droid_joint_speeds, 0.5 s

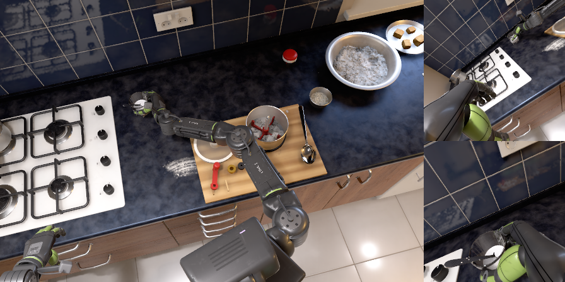R joints 80 24 -99 50 21 -35 153, 802 -227 61, 74 44 -52, 51 -86 1, 69, tips 15 8 125, 20 97 127, 4 88 126, -13 87 122, -27 90 108. L joints 94 71 -66 109 96 -78 10, 457 287 239, 0 -4 -100, -86 50 -3, 73, tips 15 -3 125, 21 -91 125, 4 -91 125, -13 -91 122, -28 -93 108. Torso joints 385. Base. Camera 0 63 1263, 35 -28 -89, -69 -72 -4

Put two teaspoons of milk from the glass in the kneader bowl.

[-0.04, -0.02, 0.01, -0.04, -0.04, 0.03, 0.03, 0.44, 0.000, 0.000, 0.000, 0.000, 0.000, 0.000, 0.000, 0.000, 0.000, 0.000, 0.000, 0.000, 0.000, 0.000, 0.000, 0.00, 0.00, 0.00, 0.00, 0.00, 0.00, 0.00, 0.24, 0.000, 0.000, 0.000, 0.000, 0.000, 0.000, 0.000, 0.000, 0.000, 0.000, 0.000, 0.000, 0.000, 0.000, 0.000, 0.000, 0.000, 0.000, 0.000]
